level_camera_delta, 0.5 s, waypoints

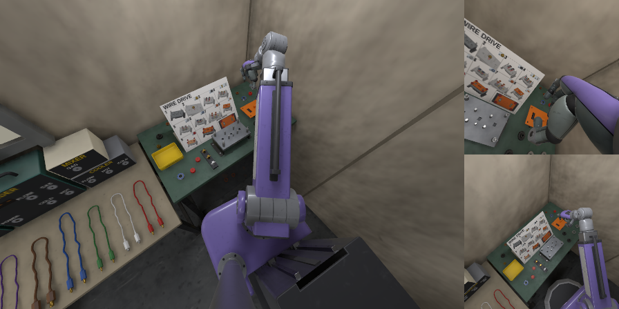R 73 460 649, 1 100 -1, -47 1 88, 22, tips 16 20 105, 16 77 105, 6 36 87, -9 32 78, -19 33 71. Base. Camera 826, 0 86 50, 100 0 0

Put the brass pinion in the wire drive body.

R304584486501516501498t500501499i501498500m501500500r500499500l500500500 B500500500
